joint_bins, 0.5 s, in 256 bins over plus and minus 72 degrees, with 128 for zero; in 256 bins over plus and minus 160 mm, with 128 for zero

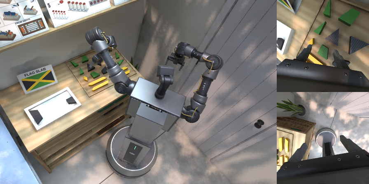R joints 139 3 -113 99 -62 45 -172, 456 -26 274, 0 0 -100, 0 -100 0, 110. L joints -19 134 -11 127 -65 11 25, 268 593 126, -28 34 -90, 91 -21 -36, 72. Torso joints 680. Base. Camera -751 63 1574, 54 5 -84, 35 -92 17

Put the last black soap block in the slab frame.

128 128 128 128 128 128 128 255 136 116 131 132 139 126 110 166 128 128 128 128
